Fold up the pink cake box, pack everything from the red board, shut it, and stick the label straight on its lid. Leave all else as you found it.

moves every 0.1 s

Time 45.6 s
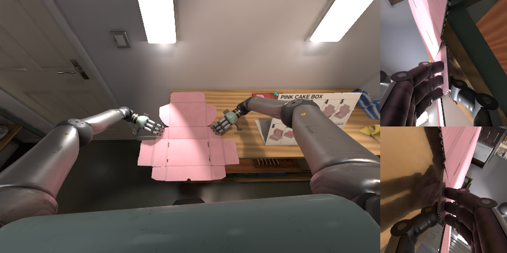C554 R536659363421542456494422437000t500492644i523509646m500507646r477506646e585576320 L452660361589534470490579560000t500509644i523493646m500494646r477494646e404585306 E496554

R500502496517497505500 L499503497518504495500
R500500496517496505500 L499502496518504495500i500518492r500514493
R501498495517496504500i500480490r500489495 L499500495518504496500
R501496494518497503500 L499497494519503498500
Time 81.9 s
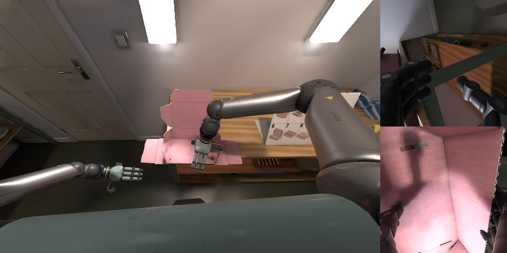C554 R508661319482596479489476404124t500429645i523571647m500571646r477571646e588561324 L426687304590543507457588521037t500528645i523474647m500474647r477474647e362585256 E496554

L522507500490489489500
Rt500495499 L523506503490489490500
L528503509490490490500
L531499517491491491500
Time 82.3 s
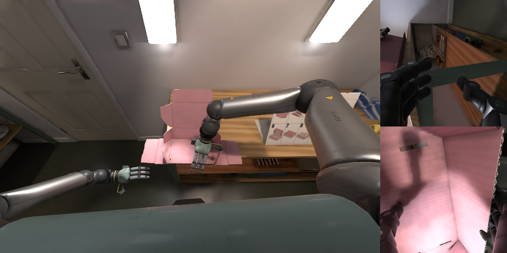C554 R508660319482596479489476404124t500429645i523571647m500571646r477571646e588561324 L436689306594530516470595501037t500528645i523474647m500474647r477474647e367595253 E496554

Rt500495499 L529496524495494494500
L523494525498498498500
Rt500494498 L513495516
R502507500 L505497506
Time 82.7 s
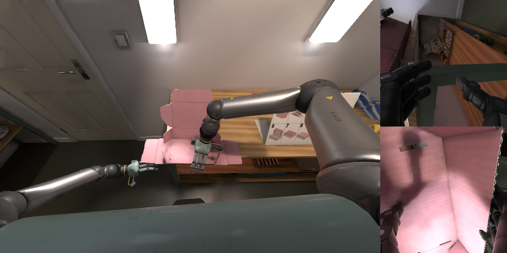C554 R508660319481596479489476404124t500429646i523571647m500571646r477571646e588561324 L445688315595525519475597495037t500528645i523474647m500474647r477474647e370599256 E496554

hold
hold
Rt500493497
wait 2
L502500501
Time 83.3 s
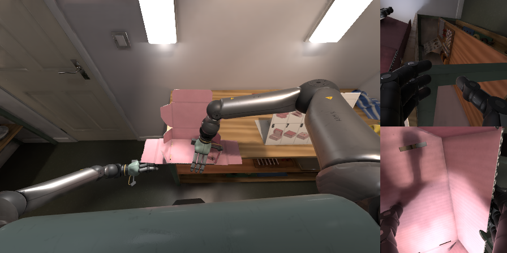C554 R508660319482596479489476404125t500428645i523571647m500571646r477571646e588561324 L446687315595526519475597495037t500528645i523474647m500474647r477474647e370599256 E496554

hold
hold
Rt500493497
hold
Lt500521500i500509502m500509502r500509502
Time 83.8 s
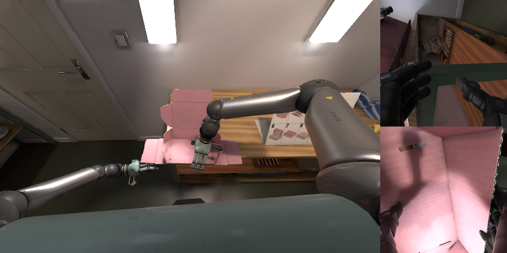C554 R508661319482596478489476404125t500428645i523571647m500571646r477571646e588561324 L446688315595526519475597495037t500529645i523474647m500474647r477474647e371599256 E496554

Rt500492498 Lt500526501
Lt500515502i500510501m500510501r500510501
Lt500509502i500513498m500513498r500513498
Lt500506502
